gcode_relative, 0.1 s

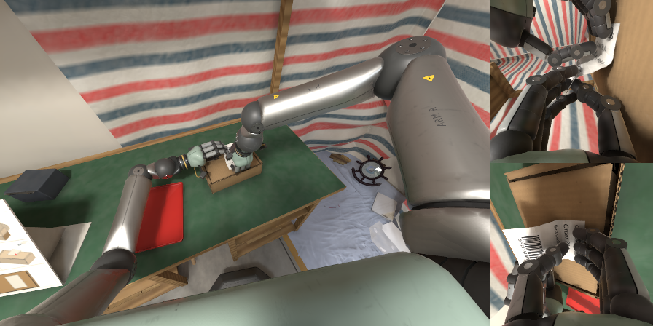R 570 -55 835, 42 13 -90, -86 -26 -44, 6, tips 0 -13 145, 23 11 146, 0 11 146, -23 11 146. L 616 -9 870, 29 -96 -2, 21 8 -97, 0, tips 0 8 144, 23 1 145, 0 -6 147, -23 5 143. Base. Head -10 50. Camera 130 -13 1354, 63 -11 -77, -17 -99 0

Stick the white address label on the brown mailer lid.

T1 G91 G1 X0.0 Y0.0 Z0.0 A0.0 B0.0 C0.0 S10.1
T2 G91 G1 X-0.1 Y0.0 Z1.3
T2 M100 (thumb) 0.0 1.2 0.1
T2 M100 (index) 0.0 -1.4 0.1
T2 M100 (middle) 0.0 -2.5 1.0
